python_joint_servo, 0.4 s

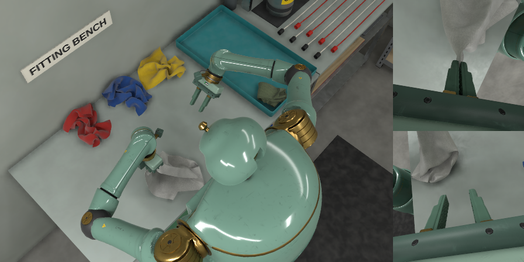R joints 49 57 -55 88 130 -81 -52, 480 -231 957, 0 64 -77, 100 0 0, 37. L joints 66 21 -76 105 107 -125 33, 419 85 959, 0 0 -100, -100 -1 0, 2. Torso joints 396. Base. Camera -127 427 2330, 34 -36 -87, -73 -69 1
right.servo_j([0.848, 0.993, -0.958, 1.539, 2.265, -1.417, -0.908])
right.gripper.move(0.037)
left.servo_j([1.145, 0.371, -1.322, 1.830, 1.873, -2.182, 0.568])
left.gripper.move(0.002)
torso.move(0.396)
base.move(0.000, 0.000, 0.000)

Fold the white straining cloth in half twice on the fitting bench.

right.servo_j([0.816, 0.978, -0.918, 1.476, 2.362, -1.433, -0.994])
left.servo_j([1.306, 0.377, -1.302, 1.798, 2.063, -2.236, 0.572])
left.gripper.move(0.000)
